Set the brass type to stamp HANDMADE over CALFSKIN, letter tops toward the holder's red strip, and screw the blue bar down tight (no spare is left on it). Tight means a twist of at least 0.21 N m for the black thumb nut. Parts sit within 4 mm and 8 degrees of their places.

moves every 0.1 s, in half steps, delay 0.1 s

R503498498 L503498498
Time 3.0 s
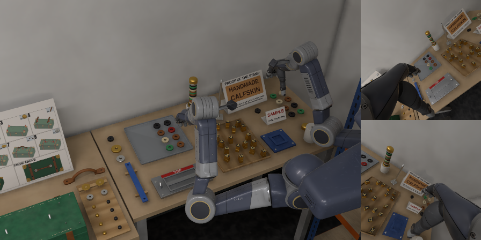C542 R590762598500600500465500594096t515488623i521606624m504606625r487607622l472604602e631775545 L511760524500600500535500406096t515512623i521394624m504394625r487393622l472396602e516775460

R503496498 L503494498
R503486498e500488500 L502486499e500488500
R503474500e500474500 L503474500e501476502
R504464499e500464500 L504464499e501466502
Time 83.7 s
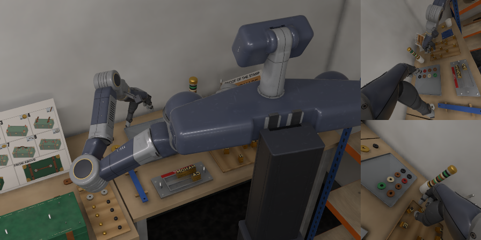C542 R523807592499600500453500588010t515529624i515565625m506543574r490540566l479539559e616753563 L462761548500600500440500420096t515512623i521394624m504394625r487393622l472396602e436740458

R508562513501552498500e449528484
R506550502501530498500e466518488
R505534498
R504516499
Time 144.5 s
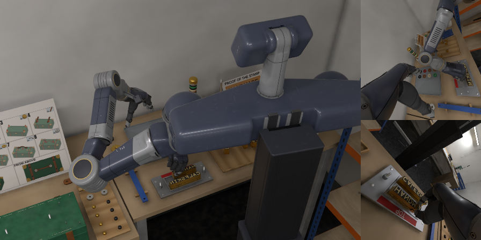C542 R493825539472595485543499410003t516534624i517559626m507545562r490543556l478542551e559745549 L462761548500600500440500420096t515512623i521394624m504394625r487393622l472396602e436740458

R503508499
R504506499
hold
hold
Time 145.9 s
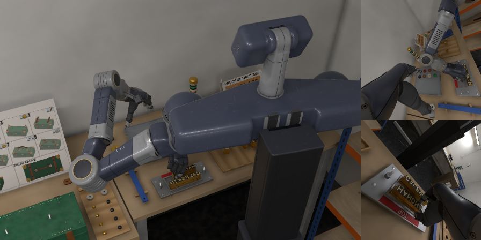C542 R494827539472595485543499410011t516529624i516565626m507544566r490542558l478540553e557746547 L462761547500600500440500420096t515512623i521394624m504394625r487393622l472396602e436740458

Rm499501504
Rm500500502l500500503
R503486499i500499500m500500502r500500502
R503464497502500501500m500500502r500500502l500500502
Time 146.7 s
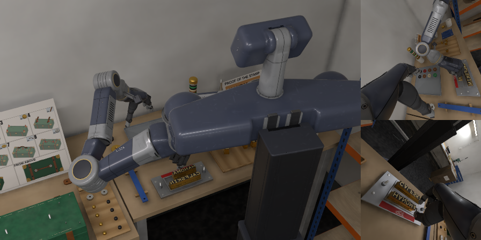C542 R497816544470595492528501404011t516528624i515565625m506544574r490540566l478540559e569743558 L462761547500600500440500420096t515512623i521394624m504394625r487393622l472396602e436740458

R575486563500586500500e662516539
R578496556498588499500e656518516
R577500547498588499500e646512497
R576504542498588499500e634504487
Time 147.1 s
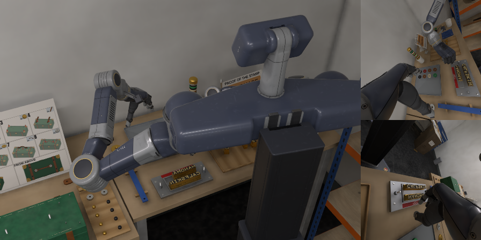C542 R513814559472595511465501406011t516528624i515565625m506544574r490540566l479540559e602746568 L462761548500600500440500420096t515512623i521394624m504394625r487393622l472396602e436740458

R576506542500588500500e620494479
R579508541500586500500e606486477
R580508537500582500500
R581510535497576501500
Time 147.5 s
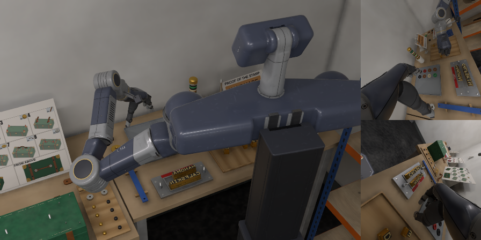C542 R530816569485595526415501447011t516528624i515565625m506544575r490540566l479540559e629744564 L462761547500600500440500420096t515512623i521394624m504394625r487393622l472396602e436740458

R576510532497564501500
R566512528500548500500
R548516519501532498500
R524524509501516498500
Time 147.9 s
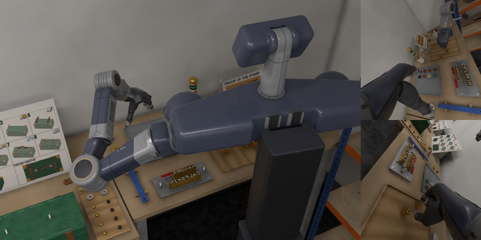C542 R545818576496595529401500487011t516528624i515565625m506544575r490540566l479540559e646747554 L462761547500600500440500420096t515512623i521394624m504394625r487393622l472396602e436740458

R508524503
hold
R501502498500500500500
hold
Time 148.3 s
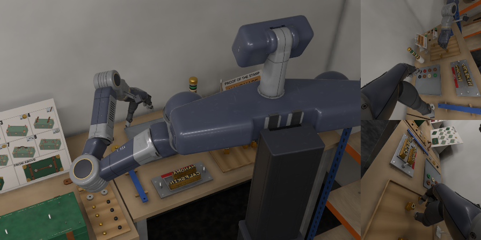C542 R547822577498595530400500491011t516528624i515565625m506544575r490540566l479540559e647751550 L462761548500600500440500420096t515512623i521394624m504394625r487393622l472396602e436740458

hold
R498508495
R494516494
R496522494
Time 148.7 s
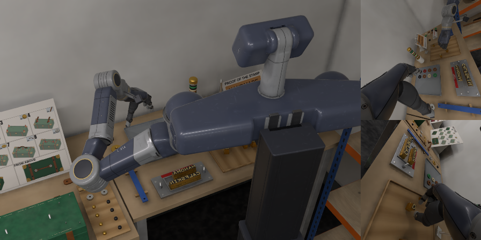C542 R547823576497596530400500491011t516528624i515565625m506544575r490540566l479540559e647751550 L462761547500600500440500420096t515512623i521394624m504394625r487393622l472396602e436740458

R499526497
R501522498
R503514499
R501506498
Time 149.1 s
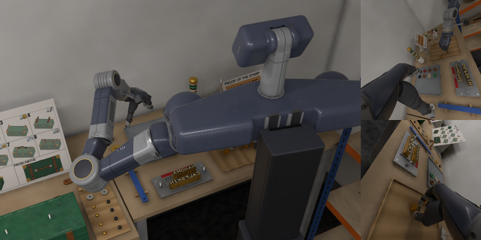C542 R546828576498596530400500491011t516528624i515565625m506544575r490540566l479540559e645754549 L462761548500600500440500420096t515512623i521394624m504394625r487393622l472396602e436740458

R501502498
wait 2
Rt499505500i500496500
hold
Rt499505500i500496500
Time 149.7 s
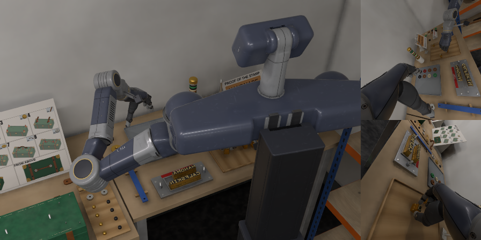C542 R546829576497595530400500491010t515529625i515564625m506544575r490540566l479540559e645754549 L462761548500600500440500420096t515512623i521394624m504394625r487393622l472396602e436740458

Rt500505500i500495500
Rt500503499i500498499
Rt501508498i501493498m500500498r500500498l500500499
Rt501513495i502488495m500500497r500500497l500500497
Rt501514495i502486495
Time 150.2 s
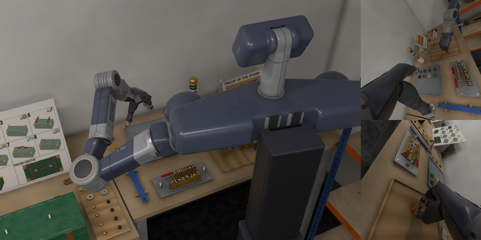C542 R546829576497595530400500491004t515533625i515561625m506544574r490540566l479540559e645754549 L462761547500600500440500420096t515512623i521394624m504394625r487393622l472396602e436740458

Rt501514495m500500497r500500497
Rm500500497r500500497l501500498
R501486498m500500497l501501498
R503462499m500500497r500500497l501501498
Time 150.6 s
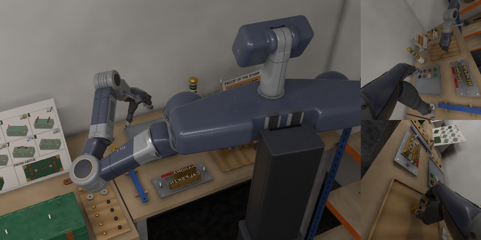C542 R546829576497595530400500491003t515534624i516560625m507544571r491540562l479540556e645754549 L462761548500600500440500420096t515512623i521394624m504394625r487393622l472396602e436740458

R491444501500494500500m500500497r500500497l500500498
R471436504500484500500
R443444499498464499500t502514496m500500497r499501497l500500498
R417462494500444500500
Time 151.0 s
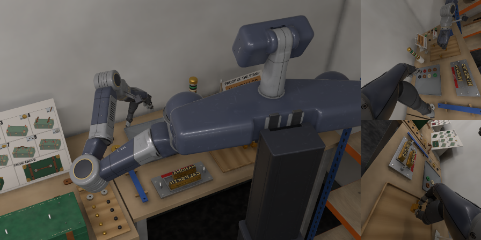C542 R543818576496595529401500486003t515534624i516560625m507544567r491540559l479540554e644749554 L462761547500600500440500420096t515512623i521394624m504394625r487393622l472396602e436740458

R403476486500430500500
R402484471500420500500m500501497r500501499l500501499
R407486456499414502500
R415488446499412504500
